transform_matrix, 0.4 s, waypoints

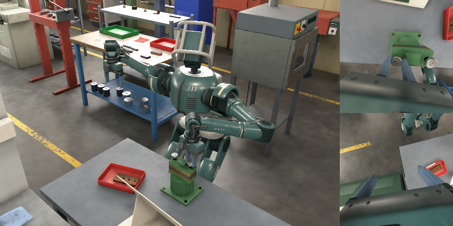R 308 -330 1165, 0 0 -100, 0 100 0, 110. L 408 281 999, 0 0 -100, -16 -99 0, 29. Base. Camera 1287 913 1867, -66 -57 -50, -65 76 0
right matrix: -1.000 0.000 0.001 0.308 0.000 1.000 0.000 -0.330 -0.001 0.000 -1.000 1.165; gripper: 0.110
left matrix: 0.988 -0.157 0.000 0.408 -0.157 -0.988 0.003 0.281 -0.001 -0.003 -1.000 0.999; gripper: 0.029
base: 0.000 0.000 0.000

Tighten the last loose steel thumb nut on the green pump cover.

right matrix: -1.000 0.000 0.000 0.308 0.000 1.000 0.000 -0.330 0.000 0.000 -1.000 1.165
left matrix: 0.980 -0.200 -0.004 0.408 -0.200 -0.980 -0.003 0.280 -0.003 0.003 -1.000 0.999; gripper: 0.000
